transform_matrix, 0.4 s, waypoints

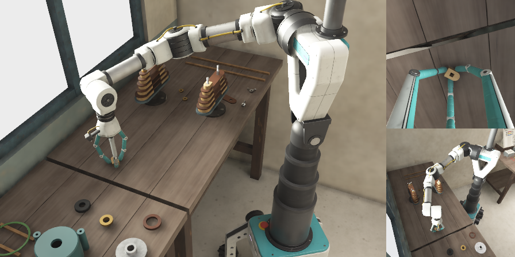R 661 -133 12, 0 0 -100, 17 -98 0, 27, tips 0 -18 200, 18 10 200, -19 10 200. Base. Camera 546 1008 1051, -12 -77 -63, -98 17 -3
matrix: 0.985 0.174 -0.001 0.661 0.174 -0.985 -0.001 -0.133 -0.001 0.001 -1.000 0.012; gripper: 0.027; thumb: 0.000 -0.018 0.200; index: 0.018 0.010 0.200; middle: -0.019 0.010 0.200
base: 0.000 0.000 0.000

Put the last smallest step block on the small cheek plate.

matrix: 0.985 0.174 -0.001 0.661 0.174 -0.985 -0.001 -0.133 -0.001 0.001 -1.000 0.013; gripper: 0.007; thumb: 0.000 -0.011 0.198; index: 0.010 0.006 0.197; middle: -0.010 0.007 0.197
